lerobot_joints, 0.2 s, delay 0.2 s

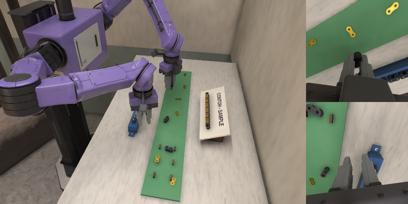R joints 114 58 65 116 -50 -98 -36, 453 -228 74, 0 0 -100, -87 -49 0, 22. L joints 136 -1 37 91 -13 -64 33, 495 23 78, 0 0 -100, -53 -85 0, 14. Torso joints 671. Base. Camera 656 -802 643, -22 75 -62, 96 28 0
{"right_j1.pos": 114.3, "right_j2.pos": 58.5, "right_j3.pos": 65.5, "right_j4.pos": 115.7, "right_j5.pos": -50.1, "right_j6.pos": -97.8, "right_j7.pos": -35.8, "right_grip.pos": 24, "left_j1.pos": 136.1, "left_j2.pos": -0.8, "left_j3.pos": 36.8, "left_j4.pos": 91.3, "left_j5.pos": -12.7, "left_j6.pos": -64.1, "left_j7.pos": 32.9, "left_grip.pos": 15, "t1.pos": 670.7, "forward.pos": 0.0, "left.pos": 0.0, "turn_left.pos": 0.0}

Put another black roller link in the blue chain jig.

{"right_j1.pos": 109.5, "right_j2.pos": 56.6, "right_j3.pos": 69.2, "right_j4.pos": 105.5, "right_j5.pos": -50.1, "right_j6.pos": -99.7, "right_j7.pos": -61.5, "right_grip.pos": 24, "left_j1.pos": 135.3, "left_j2.pos": -3.1, "left_j3.pos": 44.3, "left_j4.pos": 93.2, "left_j5.pos": -16.3, "left_j6.pos": -65.1, "left_j7.pos": 24.5, "left_grip.pos": 10, "t1.pos": 671.5, "forward.pos": 0.0, "left.pos": 0.0, "turn_left.pos": 0.0}
